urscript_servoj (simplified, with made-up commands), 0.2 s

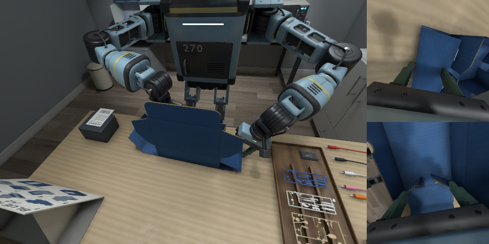R joints 107 24 -101 94 88 -78 -21, 486 -88 85, 1 1 -100, 100 1 1, 96. L joints 92 47 -93 92 100 -60 35, 497 193 31, -2 -43 -90, -5 -90 43, 62. Torso joints 473. Base. Camera 942 124 602, -69 -21 -70, -23 97 -7
right: servoj([1.8682, 0.4228, -1.7653, 1.6384, 1.5443, -1.3650, -0.3617])
right: rq_move(31)
left: servoj([1.6067, 0.8283, -1.6149, 1.6064, 1.7499, -1.0511, 0.6088])
left: rq_move(111)
set_torso([0.473])
set_base([0.000, 0.000, 0.0000])

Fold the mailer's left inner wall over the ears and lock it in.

right: servoj([1.8553, 0.4233, -1.7778, 1.6375, 1.5314, -1.3552, -0.3654])
right: rq_move(30)
left: servoj([1.5697, 0.8639, -1.5463, 1.5993, 1.8608, -1.0299, 0.5095])
left: rq_move(110)
